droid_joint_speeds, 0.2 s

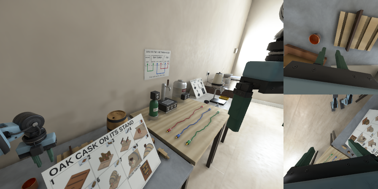R joints 6 137 50 108 -39 96 -132, 354 -247 438, 0 0 -100, 0 100 0, 110. L joints 101 63 -78 87 -94 93 59, 512 438 120, -2 -1 -100, 58 -82 -1, 32. Torso joints 449. Base. Camera 182 0 565, 94 0 -34, 0 -100 0

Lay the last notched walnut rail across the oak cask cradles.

[0.00, 0.00, 0.00, 0.00, 0.00, 0.00, 0.00, 0.00, 0.05, -0.78, 0.00, -1.06, -0.19, -0.04, -0.12, 0.71, 0.000, 0.000, 0.000, 0.00]
